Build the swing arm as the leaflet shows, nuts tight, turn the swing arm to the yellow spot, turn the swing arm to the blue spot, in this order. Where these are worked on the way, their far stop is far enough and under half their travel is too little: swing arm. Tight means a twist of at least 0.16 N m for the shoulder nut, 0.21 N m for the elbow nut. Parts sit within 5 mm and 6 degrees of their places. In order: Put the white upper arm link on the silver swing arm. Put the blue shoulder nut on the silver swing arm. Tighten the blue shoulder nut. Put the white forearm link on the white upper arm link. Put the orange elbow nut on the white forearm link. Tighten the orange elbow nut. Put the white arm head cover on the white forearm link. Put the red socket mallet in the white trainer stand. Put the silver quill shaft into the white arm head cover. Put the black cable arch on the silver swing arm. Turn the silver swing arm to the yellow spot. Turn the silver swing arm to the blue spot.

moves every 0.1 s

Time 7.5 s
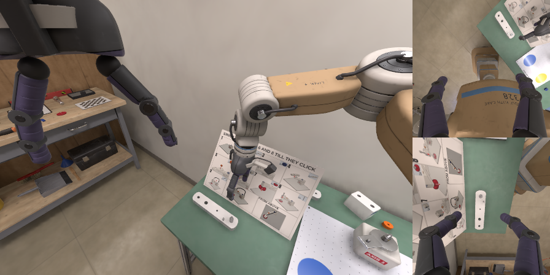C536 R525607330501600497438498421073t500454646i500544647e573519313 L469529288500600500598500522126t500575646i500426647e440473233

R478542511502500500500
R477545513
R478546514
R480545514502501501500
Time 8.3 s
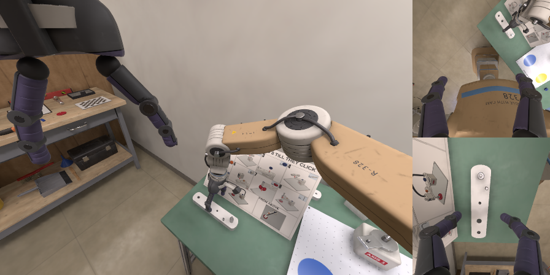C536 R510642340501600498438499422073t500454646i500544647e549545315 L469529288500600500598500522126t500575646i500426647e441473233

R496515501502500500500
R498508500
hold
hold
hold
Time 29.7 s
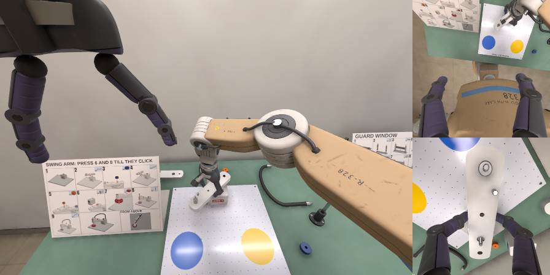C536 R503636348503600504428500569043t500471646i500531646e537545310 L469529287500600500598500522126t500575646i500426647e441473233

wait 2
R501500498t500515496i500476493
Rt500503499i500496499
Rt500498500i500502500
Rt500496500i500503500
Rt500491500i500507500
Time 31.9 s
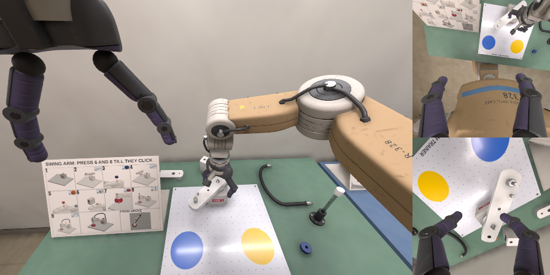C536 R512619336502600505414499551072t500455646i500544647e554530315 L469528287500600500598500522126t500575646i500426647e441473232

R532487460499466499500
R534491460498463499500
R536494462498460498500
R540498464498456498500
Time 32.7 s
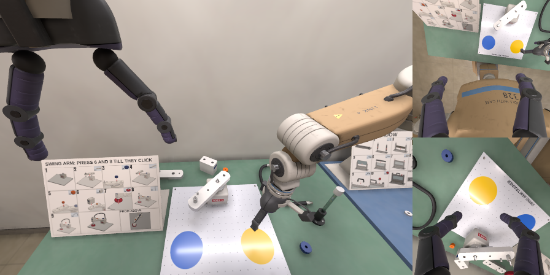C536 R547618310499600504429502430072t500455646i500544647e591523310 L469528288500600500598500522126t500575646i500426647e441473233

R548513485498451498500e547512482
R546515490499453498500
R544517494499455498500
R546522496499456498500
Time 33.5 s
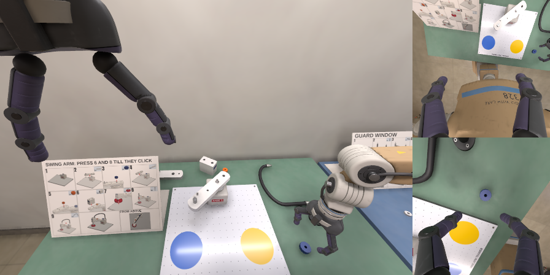C536 R583638307499600500541500409072t500455646i500544647e624541288 L469529288500600500598500521126t500575646i500426647e440473233

R519519498500476499500e509515487
R512515498500481499500
R507510499501487499500
R502503500501493500500
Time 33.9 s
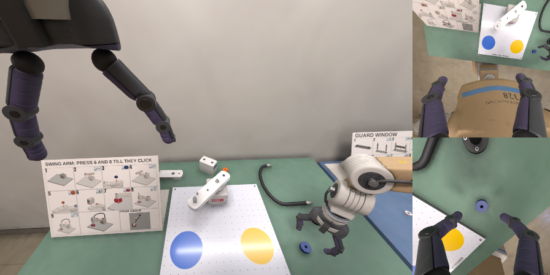C536 R589644307500600500562500422072t500455646i500544647e627545285 L469528288500600500598500521126t500575646i500426647e441473233

hold
hold
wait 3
R497498499
hold
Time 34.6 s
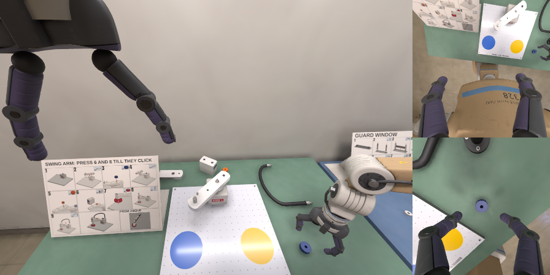C536 R588644307500600500563500422072t500455646i500544647e627545285 L469528288500600500598500522126t500575646i500426647e441473233

hold
hold
R499507498t500505500i500495500
R499515498
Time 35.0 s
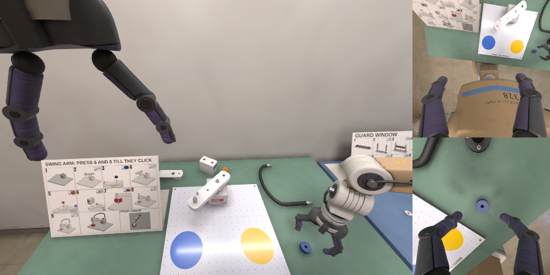C536 R588645307500600500563500422071t500456646i500543647e627545286 L469528288500600500598500522126t500575646i500426647e441473233

R500518498t500505500i500495500
R500519498i500497500
R499518499t500510499i500485498
R499515499t500504500i500494500e497512502
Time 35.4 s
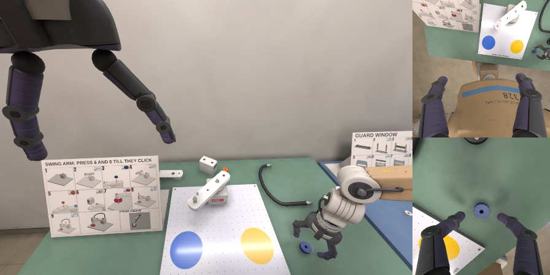C536 R588654306500600499563499422057t500462646i500537646e625549288 L469528288500600500598500522126t500575646i500426647e441473233

R500511499t500511498i500484497 Le500499501
R500508498t500496501i500506501
R499505498
R500504499
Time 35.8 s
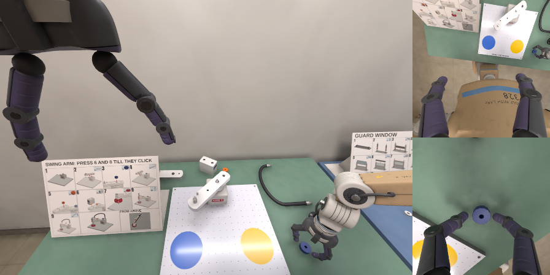C536 R588659306500600500563500422051t500465646i500532646e624552289 L469529288500600500598500522126t500575646i500426647e440473233

hold
hold
hold
R499499499t500505500i500495500
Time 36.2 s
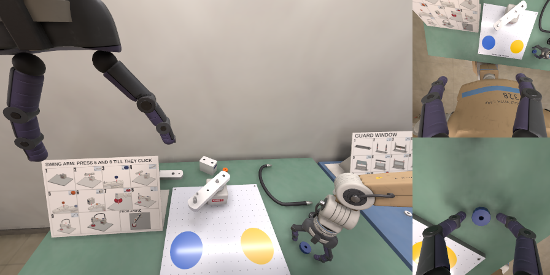C536 R588660306500600500563500422057t500463646i500537647e624552288 L469529288500600500598500522126t500575646i500426647e440473233

R500500499
Rt500505500i500495500
Rt500506500i500495500
Rt500506500i500495500
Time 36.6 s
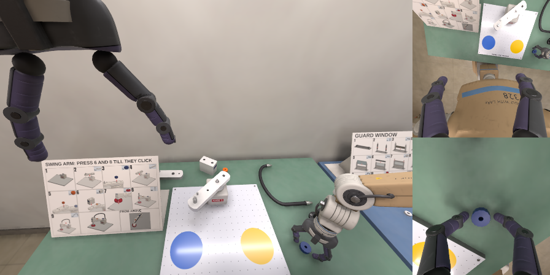C536 R588660306500600500563500422045t500470646i500531647e624552288 L469528288500600500598500522126t500575646i500426647e440473233

Rt500506500i500495500
Rt500506500i500495500
Rt500506500i500495500
Rt500506500i500495500
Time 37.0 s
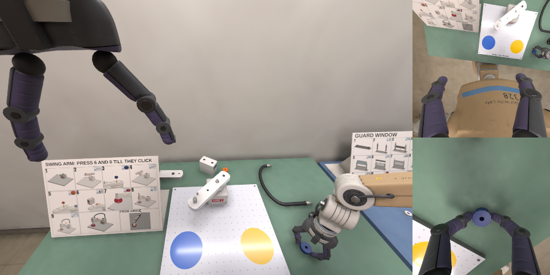C536 R588660306500600500563500422033t500476647i500526647e624552288 L469529288500600500598500522126t500575646i500426647e440473233

Rt500501500i500499500
Rt500506498i500491498
Rt500511495i500483494
R499497499t500515494i500477492
R499491499
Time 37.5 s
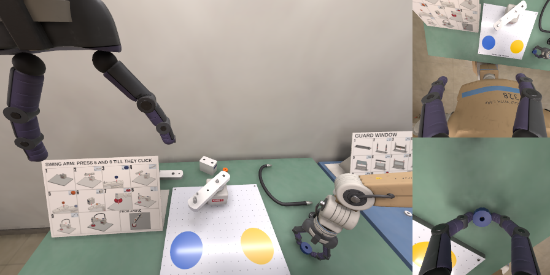C536 R588660306500600500563500422030t500478646i500525647e624552288 L469529288500600500598500522126t500575646i500426647e440473233

R499482499t500514495i500478492
R496473499500496500500
R490468502500489500500
R478470513500480499500
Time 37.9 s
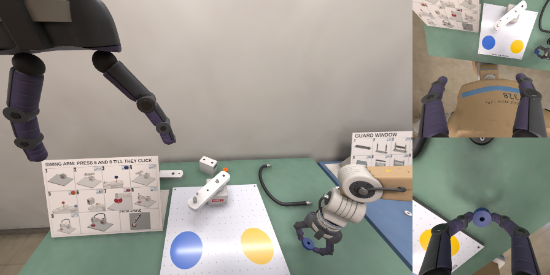C536 R586650307499600500569501427029t500478646i500524646e625548287 L469528288500600500598500522126t500575646i500426647e440473233

R468476523500472499500
R461480530499468499500
R460483531499467500500
R461485530500467500500
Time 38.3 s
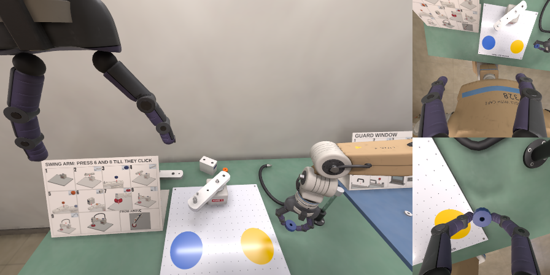C536 R572642319500600500593500464029t500478646i500524646e613545300 L469529288500600500598500522126t500575646i500426647e441473233

R461485529500467500500
R460484529500468500500
R460483529501469500500
R461482528501471500500
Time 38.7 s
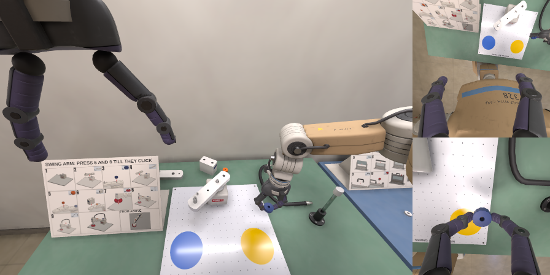C536 R555636332500600500599500512029t500478646i500524646e596541311 L469528288500600500598500522126t500575646i500426647e441473233

R461480527501473500500
R462479524501477501500
R461479523500480501500
R460479521500484500500
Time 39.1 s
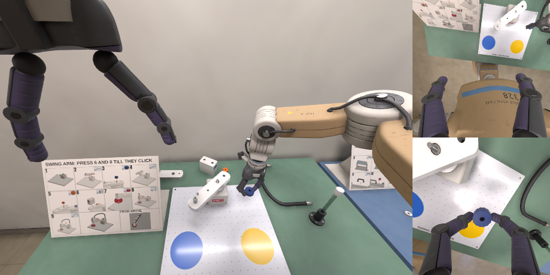C536 R538627343500600500589500546029t500478646i500524646e579536316 L469528288500600500598500522126t500575646i500426647e441473233

R458478520501489500500
R457479521501494500500
R459482521
R464487518e441498489
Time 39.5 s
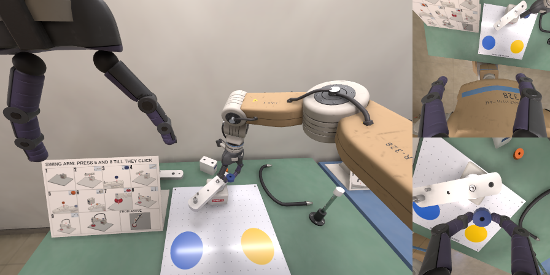C536 R520619353500600499583500555029t500478646i500524646e556533315 L469528288500600500598500522126t500575646i500426647e441473232

R469491515
R478498511
R487508505
R496512501
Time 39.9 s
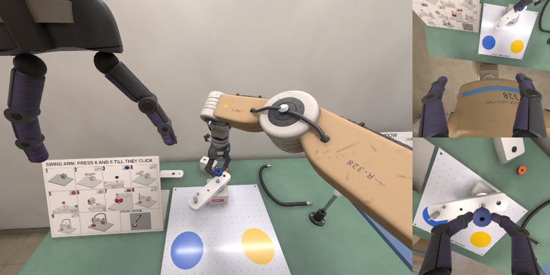C536 R511620358500600499583500555029t500478646i500524646e538537311 L469529287500600500598500522126t500575646i500426647e441473233

R501511500
R503508499501500500500
R502506497
hold
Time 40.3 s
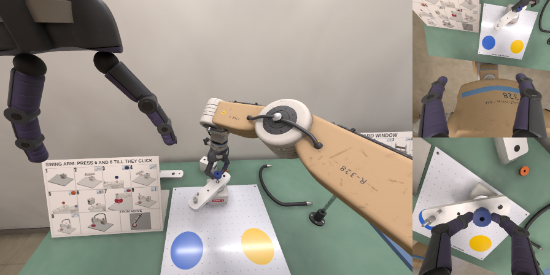C536 R510624358500600500583500555029t500478646i500524646e537540311 L469529287500600500598500522126t500575646i500426647e441473233

hold
hold
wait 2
R501499498
hold
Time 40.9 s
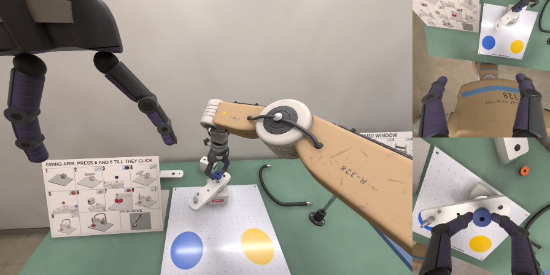C536 R511624359500600500583500555029t500478646i500524646e538540311 L469529288500600500598500522126t500575646i500426647e441473233

R501500497
R501500496
R501502496
R501502497
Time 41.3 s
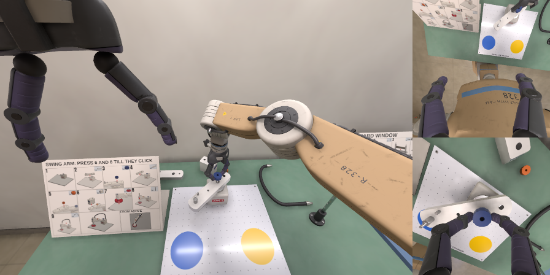C536 R510625358500600500583500555029t500478646i500524646e538540311 L469529287500600500598500522126t500575646i500426647e441473233

R501501498
hold
hold
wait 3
R502498496
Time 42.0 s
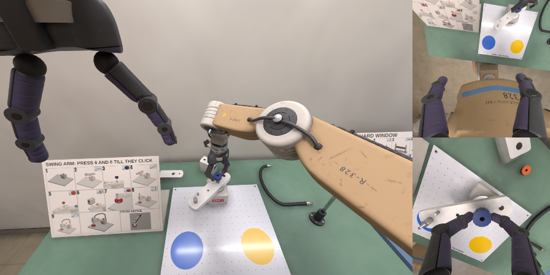C536 R511626358500600500583500555029t500478646i500524646e538541311 L469529287500600500598500522126t500575646i500426647e441473233

hold
hold
hold
R501499497
R502500497
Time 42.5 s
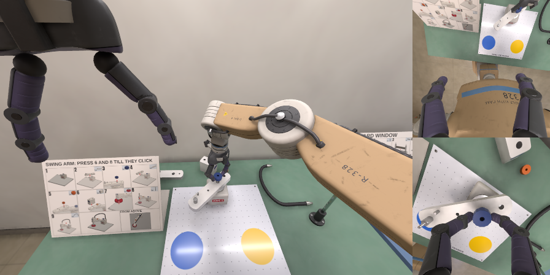C536 R511626358500600500583500555029t500478646i500524646e539540311 L469529288500600500598500522126t500575646i500426647e441473233

R502502497
R501503497
R501503497
R501504497
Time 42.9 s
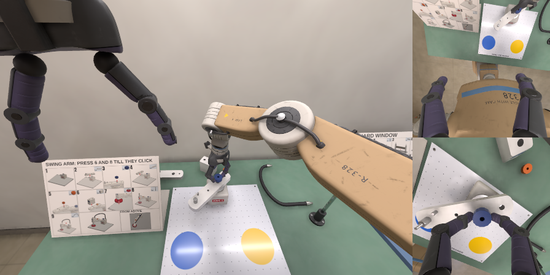C536 R511627358500600500583500555029t500478646i500524646e539541311 L469529288500600500598500522126t500575646i500426647e441473233

R501504497
R501505497
R501504497
R501498497
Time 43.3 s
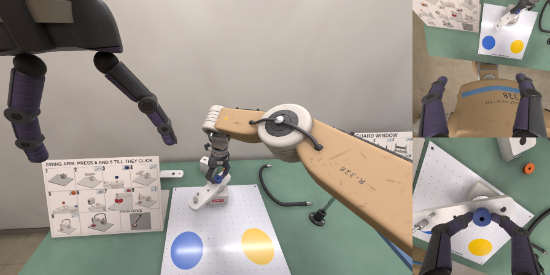C536 R511630358500600500583500555029t500478646i500524646e539542311 L469529287500600500598500522126t500575646i500426647e441473232

hold
hold
hold
hold
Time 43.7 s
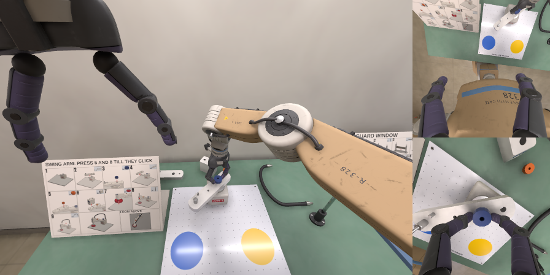C536 R511630357500600500583500555029t500478646i500524646e539542311 L469529287500600500598500521126t500575646i500426647e441473232

hold
R502498497500504500500
R502498497500523500500t500515495i500477491
R502498497500543500500
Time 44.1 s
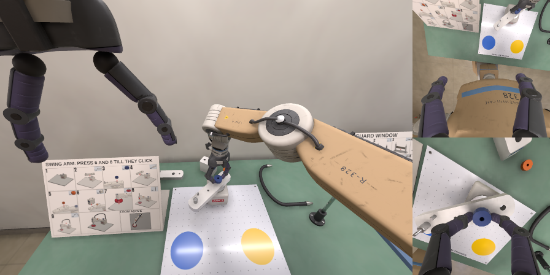C536 R511629358500600500590500543029t500478646i500524646e539543311 L469529287500600500598500522126t500575646i500426647e441473232

R502498497500553500500
R502499496500556500500e494507497
R502499496500556500500e498502499
R502499496500554500500e498502499
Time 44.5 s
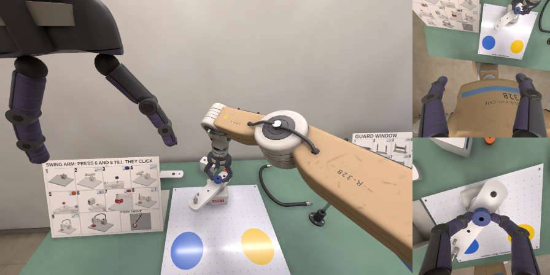C536 R512630358500600500594500465029t500478646i500523646e538545311 L469529287500600500598500521126t500575646i500426647e441473233

R501499496499555500500e497502499 Le503503501
R501498496499556500500e498501499
R501498496500554499500e498501499
R501498496500555500500e497503498
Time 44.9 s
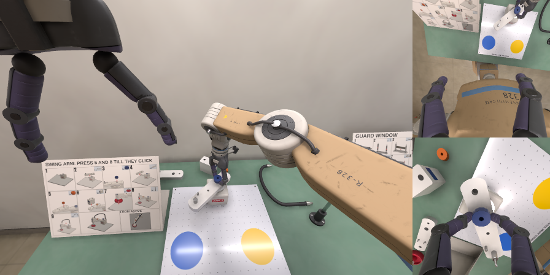C536 R512629358500600500538500407029t500477646i500523646e537545310 L469528287500600500598500522126t500575646i500426647e441473232

R501498496500555500500e497502499
R501499497500555500500e498501499
R501499497500554500500e497502499
R501498497500554500500e497502499
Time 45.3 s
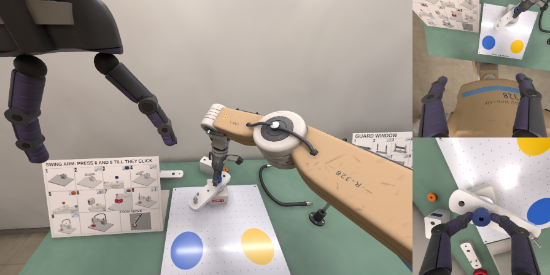C536 R512630358500600500457500410029t500477646i500523646e537546310 L469529287500600500598500522126t500575646i500426647e441473233

R501498498500554500500e497502499
R502499498500555500500e497502499
R502498498500555500500e499501500
R501498497500555500500e500501500
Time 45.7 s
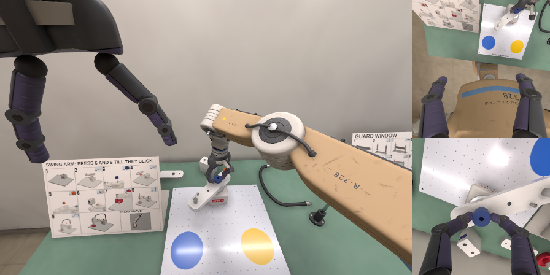C536 R512630358500600500409500459029t500478646i500523646e536546310 L469529288500600500598500522126t500575646i500426647e441473233

R502499498500555500500e500502500
R502498498500555500500e499501499
R502498498500555500500e499501500
R503498498501554500500e500501500
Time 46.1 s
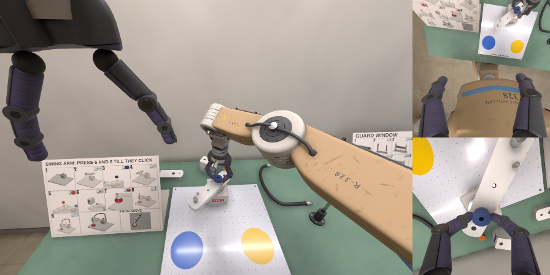C536 R512629358500600499412500548029t500477646i500523646e536545310 L469528288500600500598500522126t500575646i500426647e442473232

R503499498501556500500e501501500
R503499498500556500500e500500500
R502499497500555500500t500517494i500479493e498502499
R503498497500554500500e497504499
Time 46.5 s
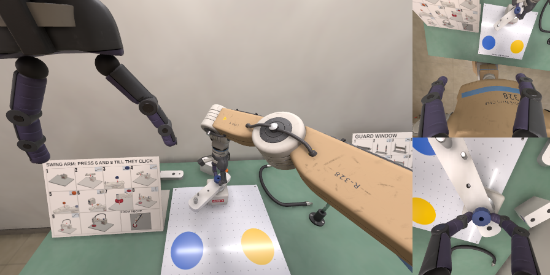C536 R512630358500600500466500594029t500477646i500523646e537546310 L469529288500600500598500522126t500575646i500426647e441473233

R503498497500556500500e493508496
R503499498500552499500
R503499498500532499500
R503498498501511500500
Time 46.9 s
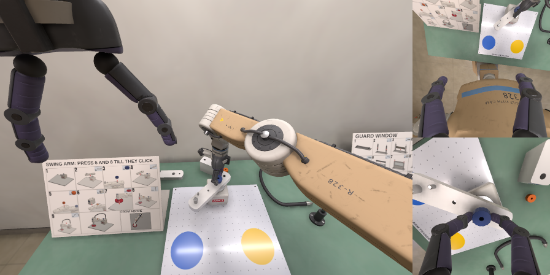C536 R512630358500600499542501591029t500478646i500523646e533549308 L469529287500600500598500522126t500575646i500426647e441473233

R503499498501502500500
hold
hold
R504497497t500512496i500483495
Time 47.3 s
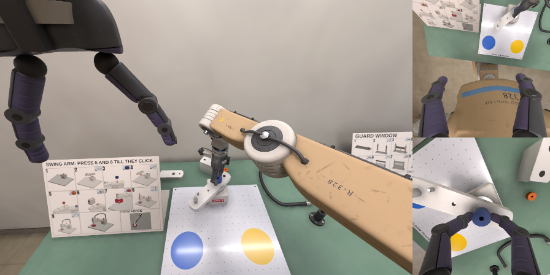C536 R511630358499600500544500590029t500478646i500523646e533549308 L469529288500600500598500522126t500575646i500426647e441473233

R504496497500494499500t500504499i500494499
R504495498500475500500t500499500i500501500
R504494498501456500500t500497500i500503500
R503495498501447500500t500496500i500505500
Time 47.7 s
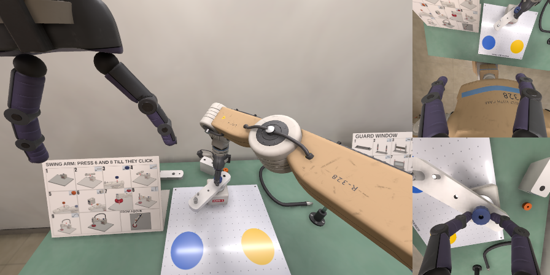C536 R512629358500600500513500599034t500475647i500525646e536546310 L469529287500600500598500522126t500575646i500426647e441473233

R501497497500444500500t500493499i500508500
R500499497500444500500t500493499i500505500
R500499497500447500500t500496500
R500498497500446500500
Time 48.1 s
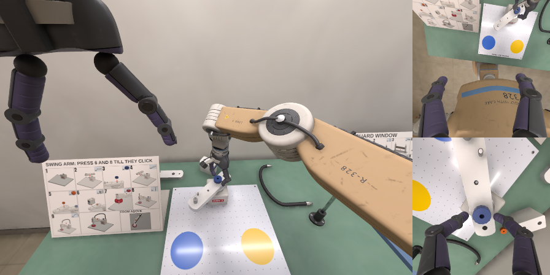C536 R512629357500600500436500577047t500468646i500531647e540541312 L469529288500600500598500522126t500575646i500426647e441473233

R500497497500445500500t500501500e500497500
R501498497500447500500e499503499
R501499497500446500500
R501498498500447500500e499502499
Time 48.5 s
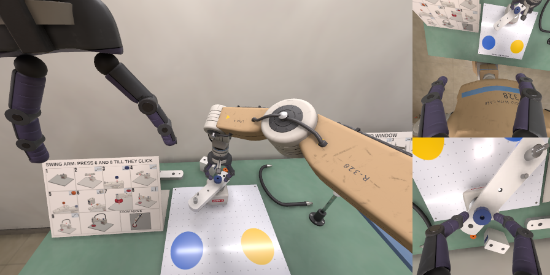C536 R512629357500600500400500507046t500469646i500531647e541539312 L469529288500600500598500522126t500575646i500426647e441473233

R501498498500445500500
R501500497500446500500e497504499
R501499498500446500500e496505499 Le501501502
R500499498500446500500e496505499
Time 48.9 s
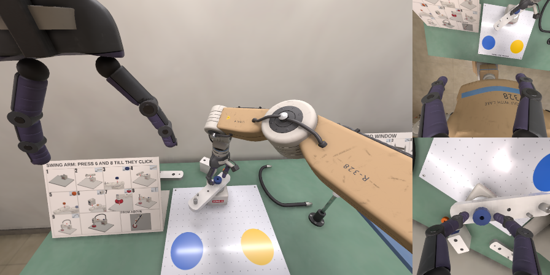C536 R512629357499600500420499440046t500469646i500531647e541541312 L469530288500600500598500522126t500575646i500426647e440473233

R500499497500445500500e497503499
R501497498501446500500e498501499
R501499498501446500500 Le502502502
R500499498500446500500e496502499
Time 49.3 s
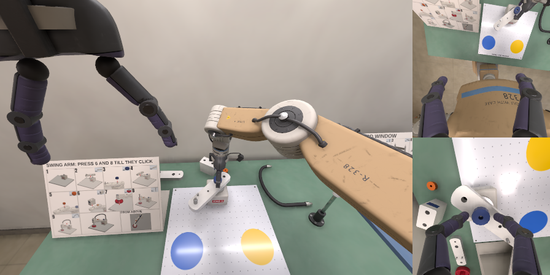C536 R512629358500600500499500400046t500469646i500531647e541540312 L469529288500600500598500522126t500575646i500426647e441473233

R500499497500445499500e495505498
R500498498500446500500e496503499 Le502501502
R501499497500446500500e498502499
R501498498500446500500e497501499
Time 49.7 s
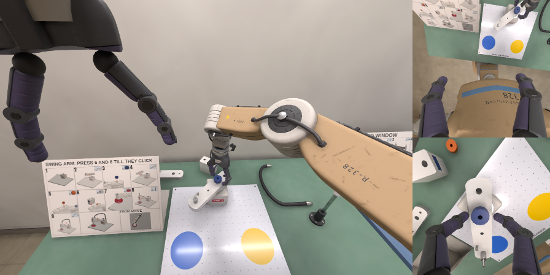C536 R512628358500600499565499424046t500469646i500531647e540540312 L469529287500600500598500522126t500575646i500426647e441473233

R501499498500446500500e497503499
R500498499501445500500e498502499
R500499498501446500500e498503499
R501500497500446500500e497504499
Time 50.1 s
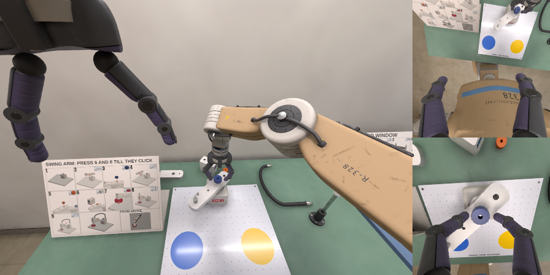C536 R512629358501600500600499505046t500469646i500531647e540540312 L469529287500600500598500521126t500575646i500426647e441473233

R501500498500446500500
R500501498500445500500
R501501498500449500500
R501500498500469500500
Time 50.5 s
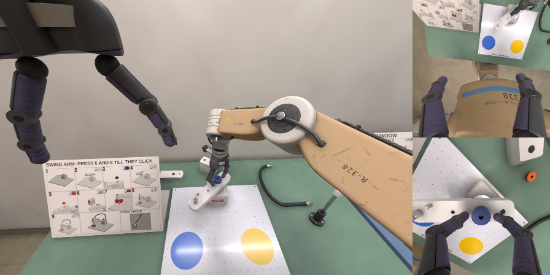C536 R512630358501600500566499575046t500469646i500531647e540538312 L469529288500600500598500521126t500575646i500426647e441473233

hold
R500499498500499501500
hold
R500499498500500500500
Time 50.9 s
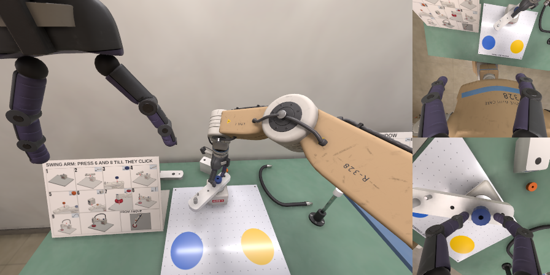C536 R512631358500600500559500581046t500469646i500531647e541537312 L469529288500600500598500522126t500575646i500426647e441473233

hold
hold
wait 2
R500498498
R499498498
